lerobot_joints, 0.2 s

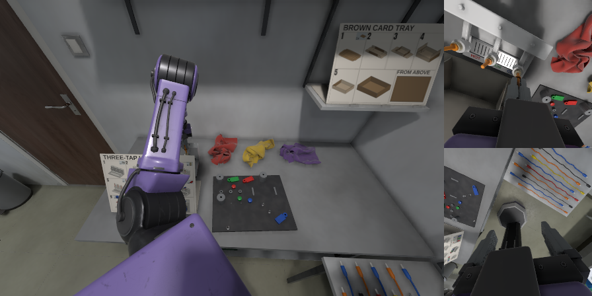R joints 168 33 40 112 -3 -99 76, 392 -161 493, 0 0 -100, 0 -100 0, 94. L joints 136 34 -52 89 39 -49 1, 302 667 192, 0 0 -100, 91 -41 0, 6. Torso joints 824. Base. Head 53 45. Camera 99 65 782, 42 56 -71, 80 -60 0
{"right_j1.pos": 167.9, "right_j2.pos": 33.2, "right_j3.pos": 40.2, "right_j4.pos": 112.1, "right_j5.pos": -3.2, "right_j6.pos": -98.6, "right_j7.pos": 75.5, "right_grip.pos": 100, "left_j1.pos": 136.1, "left_j2.pos": 34.5, "left_j3.pos": -52.3, "left_j4.pos": 89.3, "left_j5.pos": 39.3, "left_j6.pos": -49.3, "left_j7.pos": 0.6, "left_grip.pos": 6, "t1.pos": 824.3, "forward.pos": 0.0, "left.pos": 0.0, "turn_left.pos": 0.0, "pan.pos": 53.2, "tilt.pos": 45.3}

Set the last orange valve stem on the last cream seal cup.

{"right_j1.pos": 167.9, "right_j2.pos": 33.2, "right_j3.pos": 40.2, "right_j4.pos": 112.1, "right_j5.pos": -3.2, "right_j6.pos": -98.6, "right_j7.pos": 75.5, "right_grip.pos": 100, "left_j1.pos": 136.3, "left_j2.pos": 34.3, "left_j3.pos": -52.3, "left_j4.pos": 89.8, "left_j5.pos": 39.3, "left_j6.pos": -49.0, "left_j7.pos": 0.5, "left_grip.pos": 0, "t1.pos": 824.3, "forward.pos": 0.1, "left.pos": -0.1, "turn_left.pos": 0.0, "pan.pos": 53.1, "tilt.pos": 45.3}
